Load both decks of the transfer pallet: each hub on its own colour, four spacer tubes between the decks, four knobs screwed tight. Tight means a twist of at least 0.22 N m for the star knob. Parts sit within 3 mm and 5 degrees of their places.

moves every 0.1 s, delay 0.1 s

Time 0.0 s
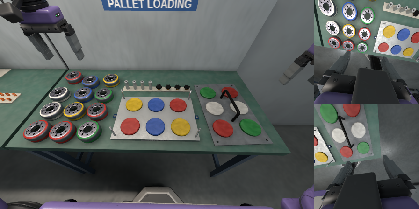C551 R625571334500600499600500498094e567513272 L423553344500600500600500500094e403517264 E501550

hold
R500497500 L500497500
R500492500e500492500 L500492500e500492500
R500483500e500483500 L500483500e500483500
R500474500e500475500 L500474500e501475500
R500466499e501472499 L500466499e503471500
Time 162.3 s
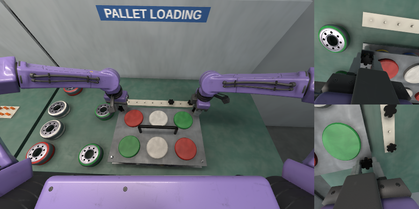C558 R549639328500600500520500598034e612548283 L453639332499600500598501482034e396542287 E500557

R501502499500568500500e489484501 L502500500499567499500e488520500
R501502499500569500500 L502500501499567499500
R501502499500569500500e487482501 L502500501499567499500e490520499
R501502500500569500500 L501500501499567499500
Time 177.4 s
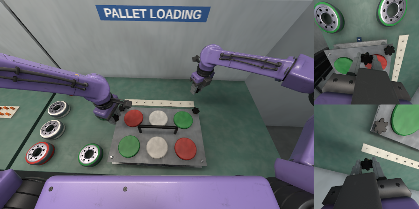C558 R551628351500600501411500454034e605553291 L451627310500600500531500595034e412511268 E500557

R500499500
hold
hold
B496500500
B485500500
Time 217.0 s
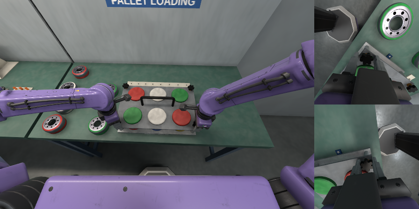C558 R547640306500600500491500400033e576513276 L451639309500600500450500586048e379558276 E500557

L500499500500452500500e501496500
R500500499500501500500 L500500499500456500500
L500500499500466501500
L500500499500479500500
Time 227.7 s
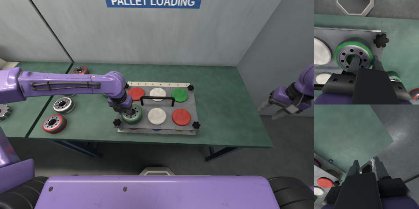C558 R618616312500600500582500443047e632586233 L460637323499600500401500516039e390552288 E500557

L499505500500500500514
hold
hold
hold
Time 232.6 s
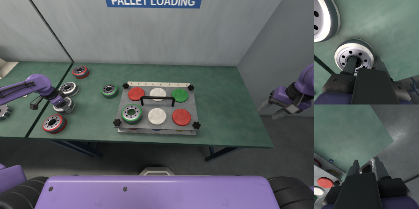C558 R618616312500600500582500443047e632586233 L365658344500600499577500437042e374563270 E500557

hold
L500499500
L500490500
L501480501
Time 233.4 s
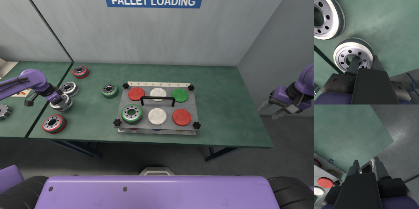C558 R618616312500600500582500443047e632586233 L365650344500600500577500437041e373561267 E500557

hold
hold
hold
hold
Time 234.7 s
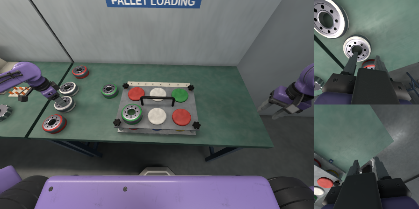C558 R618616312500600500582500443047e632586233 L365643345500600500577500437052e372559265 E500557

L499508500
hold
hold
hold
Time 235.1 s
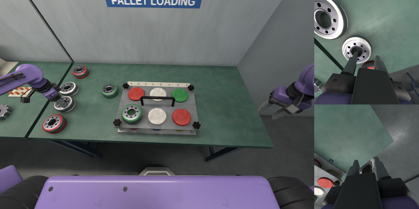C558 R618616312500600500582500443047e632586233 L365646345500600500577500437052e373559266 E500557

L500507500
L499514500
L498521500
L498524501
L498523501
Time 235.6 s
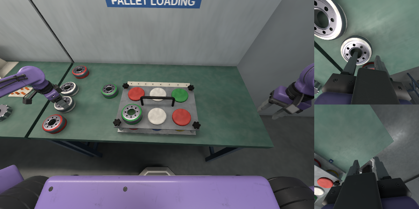C558 R618616312500600500582500443047e632586233 L365649345500600500577500437052e373560268 E500557

L499522501
L500518500
L501513500
L501508500
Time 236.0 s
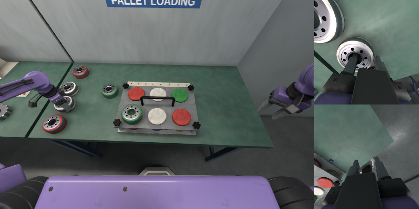C558 R618616312500600500582500443047e632586233 L365656345500600500577500437052e374562271 E500557

hold
L500501500
L500500500500500500476
hold
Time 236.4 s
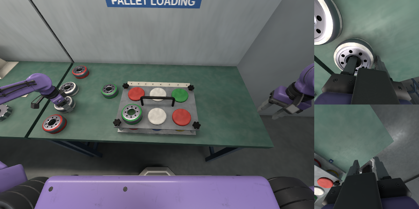C558 R618616312500600500582500443047e632586233 L365658345500600500577500437052e375563271 E500557

hold
hold
L499498500
L499490500
L499480499
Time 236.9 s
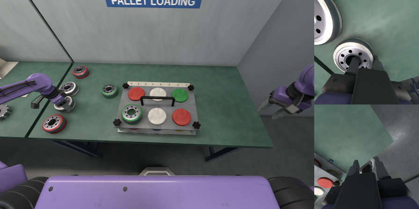C558 R618616312500600500582500443047e632586233 L365658345500600500577500437040e375563271 E500557

L501468500e494493487
L502462499
L502464499
L500472500
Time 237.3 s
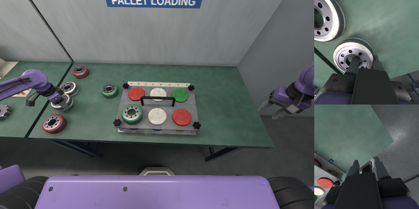C558 R618616312500600500582500443047e633586233 L365651345500600500577499437040e374561268 E500557

L500483501
hold
hold
hold
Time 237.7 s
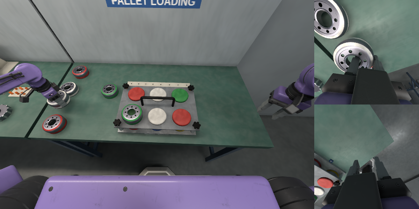C558 R618616312500600500582500443047e632586233 L365645345501600500577499437040e373559266 E500557

hold
hold
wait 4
L505488498
L511478497
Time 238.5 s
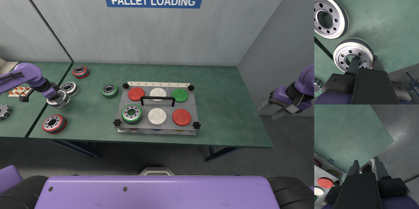C558 R618616312500600500582500443047e632586233 L365645345501600500577499437040e373559266 E500557

L525469495
L539466492
L554467489500500501500
L564470488e499489490
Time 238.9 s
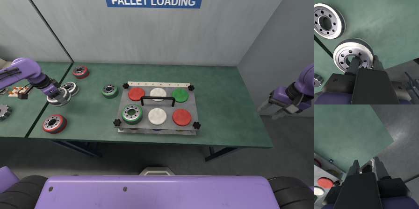C558 R618616312500600500582500443047e633586233 L373636343500600500578500437040e372557262 E500557

L570474486e501489495
L572478485500500500500
L572481483
L571483482
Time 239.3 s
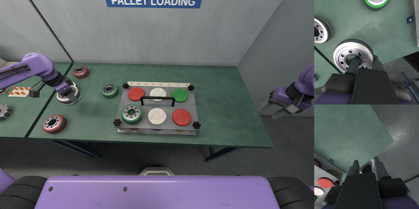C558 R618616312500600500582500443047e632586233 L395628339499600500578501437040e372553260 E500557

L571484481
L572484482e516476515
L573484483e520474519
L574483484e525473523
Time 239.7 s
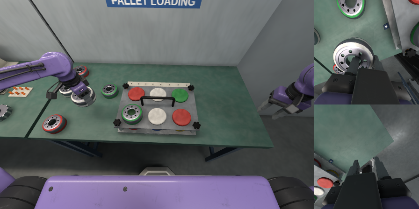C558 R618616312500600500582500443047e632586233 L417623334499600500578500437040e375546263 E500557

L573483484
L572484483
L572484483
L573484484e541473525
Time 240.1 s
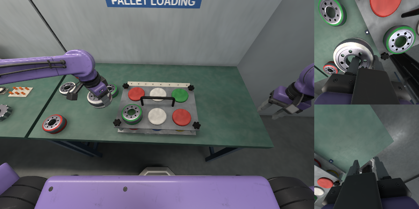C558 R618616312500600500582500443047e632586233 L441618329499600500578500437040e384537271 E500557

L573484486
L573484487
L573484485
L573485482e552481519
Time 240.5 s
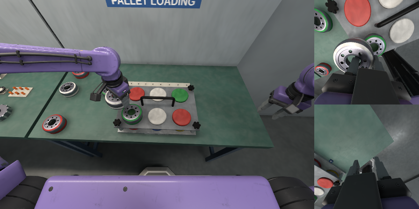C558 R618616312500600500582500443047e632586233 L464613325499600500578501437040e398528279 E500557

L574488482
L573492483
L570500485
L564508485e554500516
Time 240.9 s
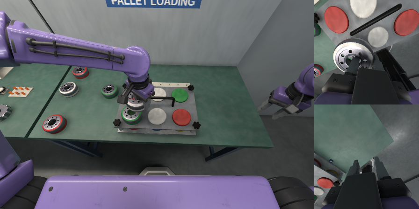C558 R618616312500600500582500443047e632586233 L487610320499600500578501437040e416522285 E500557

L553521488
L540533492
L524544495
L512549498
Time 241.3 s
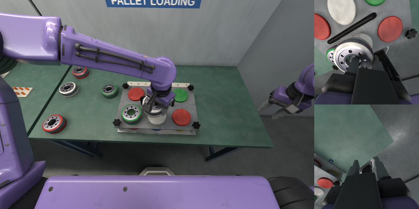C558 R618616312500600500582500443047e632586233 L503617317499600500578500437040e432523290 E500557

L504547499e516520516
L501540500e512519514
L500531500e509515511
L500522500e508510507
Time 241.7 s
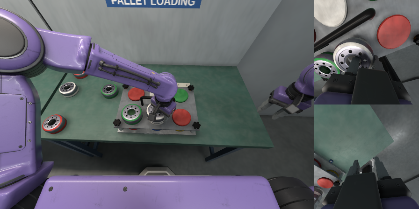C558 R618616312500600500582500443047e632586233 L505632317500600500577500437040e439529295 E500557

L500515499e507507504
L500510499e505504502
L500506499e504502501
Le503501500
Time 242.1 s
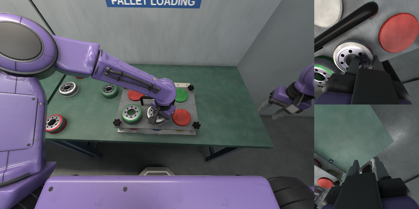C558 R618616312500600500582500443047e632586233 L505638317500600500578500437040e441533297 E500557

hold
hold
hold
hold
L500503499500500500514
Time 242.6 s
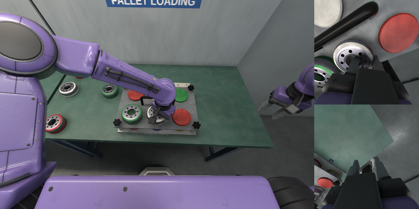C558 R618616312500600500582500443047e632586233 L506638317500600500578500437040e441532298 E500557

L500503499500500500512
hold
hold
L499497500
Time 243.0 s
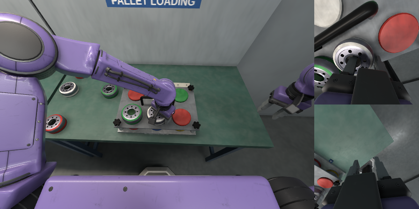C558 R618616312500600500582500443047e632586233 L505638317500600500578500437052e441533298 E500557

L499486500
L498470500
L497453501
L491446505
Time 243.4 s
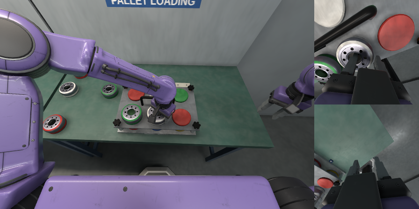C558 R618616312500600500582500443047e632586233 L505633317500600500578500437052e440531296 E500557

L481448513e470483486
L467457523e463491489
L454469532e457499492
L445481538e457505494
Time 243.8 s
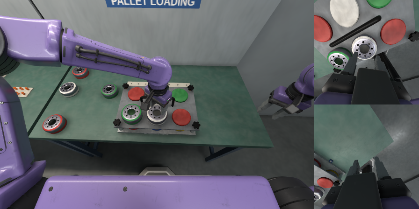C558 R618616312500600500582500443047e632586233 L498617322501600500578500437052e431525292 E500557

L441491542e459510496
L439499544e462514499
L439505545e466518501
L439507546500500501500e469519501
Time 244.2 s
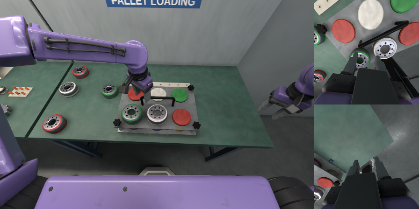C558 R618616312500600500582500443047e632586233 L480613335501600500578499437052e417527290 E500557

L439508545e473520501
L440508544e477520502
L439509544e480521503
L440511543e483521504
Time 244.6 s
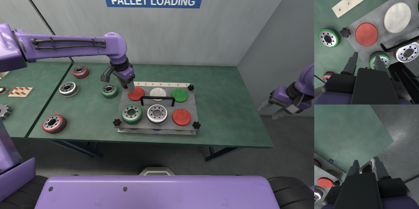C558 R618616312500600500582500443047e632586233 L461616349501600500578499437052e407533290 E500557

L442513541e487522506
L445518539e490524508
L446524538e494527511
L451533535e497529512
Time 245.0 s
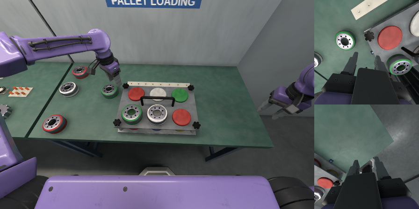C558 R618616312500600500582500443047e632586233 L442620363500600499577499437052e402541292 E500557

L459543529e500531513
L471549520e502530513
L484550512e503528511
L493544505
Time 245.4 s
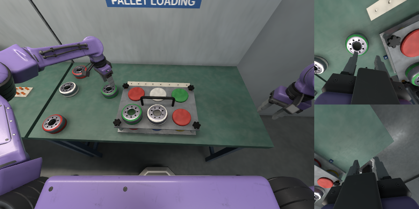C558 R618616312500600500582500443047e632586233 L429634371500600499578499437052e402550296 E500557

L498535502
L500523500
L500513500
hold
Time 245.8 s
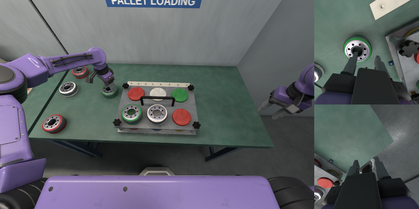C558 R618616312500600500582500443047e632586233 L428644372500600500578500437052e403557298 E500557

L500502500
hold
hold
L499506500
L498512500
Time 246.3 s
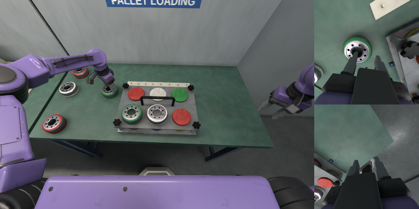C558 R618616312500600500582500443047e632586233 L428645372500600500578500437052e403557299 E500557

L498519499
L499522499
L499523498
L500521499
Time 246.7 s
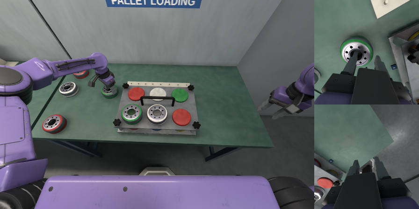C558 R618616312500600500582500443047e632586233 L427651372500600500578500437052e403559299 E500557

L500517500
L500514501
hold
hold
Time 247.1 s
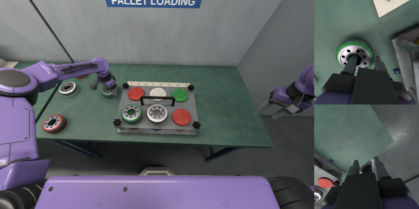C558 R618616312500600500582500443047e632586233 L427657372500600500578500437052e405563300 E500557

hold
L500500500500500500476
hold
hold
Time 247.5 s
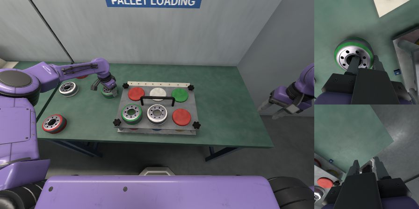C558 R618616312500600500582500443047e632586233 L427658372500600500578500437038e405563301 E500557

hold
L500499500
L499491500
L499481499e493491495
L500469500
L501464500
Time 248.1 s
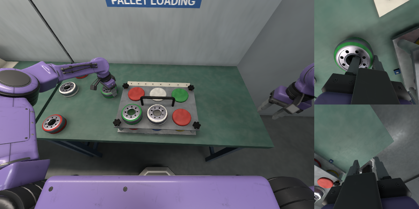C558 R618616312500600500582500443047e632586233 L427656372500600499578499437039e404562300 E500557

L501465500
L501472500
L500482500
hold
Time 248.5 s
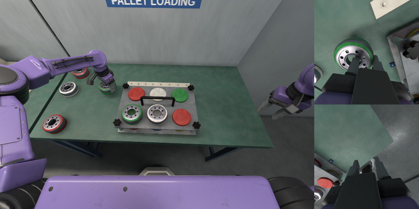C558 R618616312500600500582500443047e632586233 L428646372500600500578499437039e403557298 E500557

hold
hold
L500488499
L503478499501500501500
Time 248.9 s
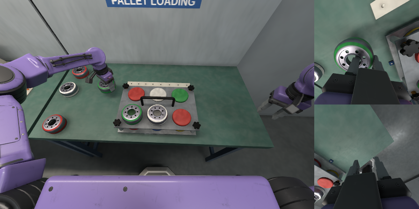C558 R618616312500600500582500443047e632586233 L428644372501600499578499437039e403557298 E500557

L510463497501502501500
L520453494501503501500e500478493
L536451491500505501500
L550455488500507500500
